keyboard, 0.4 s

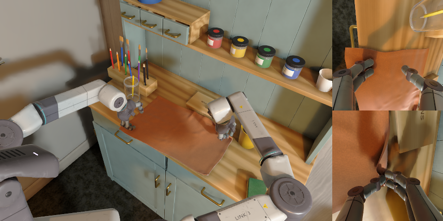R 283 881 715, 35 90 27, 64 -44 63, 0, tips 0 -12 145, 12 2 146, -12 2 146. L -121 872 787, 28 88 37, 53 -47 71, 60, tips 0 39 145, 12 -38 146, -12 -38 147. Camera 1727, 1 72 69, 100 -2 0

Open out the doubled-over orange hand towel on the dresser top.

R> d3 f1 w4 thumb 0 -8 2 index 0 11 2 middle 0 12 2 L> z3
